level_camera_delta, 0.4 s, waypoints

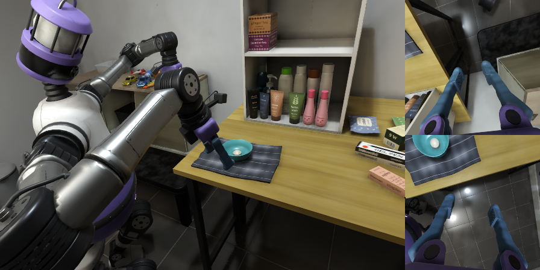R 0 336 496, 32 93 18, 47 1 -88, 70. L -160 334 1014, 0 100 0, -85 0 52, 38. Camera 510, -6 49 87, 99 12 0

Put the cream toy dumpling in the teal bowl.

R500500497499500501500 L500500500
